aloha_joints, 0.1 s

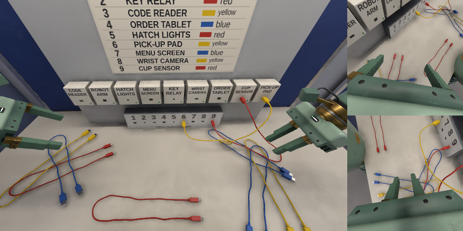R joints 19 70 8 127 146 -117 -3, 362 -302 188, 4 50 -87, 100 -9 0, 31. L joints 102 91 -85 122 137 -74 -17, 425 316 216, 29 -57 -77, -89 -45 0, 110. Torso joints 283. Base. Head -3 44. Camera 171 -4 501, 72 -4 -70, -5 -100 0
[1.781, 1.596, -1.492, 2.122, 2.391, -1.290, -0.288, 1.00, 0.333, 1.218, 0.148, 2.223, 2.541, -2.040, -0.055, 0.28, 0.283, 0.000, 0.000, 0.000, -0.053, 0.769]

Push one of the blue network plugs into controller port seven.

[1.781, 1.595, -1.492, 2.122, 2.390, -1.289, -0.289, 1.00, 0.294, 1.197, 0.133, 2.263, 2.581, -2.083, -0.157, 0.28, 0.283, 0.000, 0.000, 0.000, -0.053, 0.769]
